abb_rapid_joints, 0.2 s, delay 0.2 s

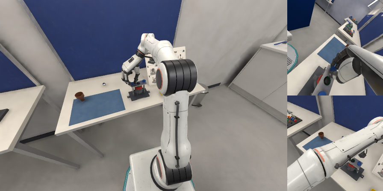R joints 5 22 76 -1 112 -144, 597 77 146, 1 0 -100, -17 98 0, 15, tips 22 47 177, 34 84 178, 9 83 177, -15 61 80, -31 60 73. Torso joints 364. Camera 19 136 592, 68 -17 -72, -25 -97 0
MoveAbsJ [5.0,22.1,76.1,-1.1,112.4,-144.0], vmax, fine, tool0;
g_MoveTo 15.5;
Set_thumb [22.4,46.7,176.7];
Set_index [33.9,83.8,178.3];
Set_middle [8.7,83.1,177.2];
Set_ring [-14.6,61.1,79.6];
Set_little [-31.2,59.8,72.5];
Set_torso [363.7];

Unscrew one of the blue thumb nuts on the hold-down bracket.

MoveAbsJ [4.9,22.2,76.0,-1.2,112.6,-143.7], vmax, fine, tool0;
g_MoveTo 21.3;
Set_thumb [22.0,43.2,177.1];
Set_index [33.1,86.3,178.5];
Set_middle [8.7,86.4,177.4];
Set_ring [-15.0,61.6,79.2];
Set_little [-30.5,59.7,72.5];
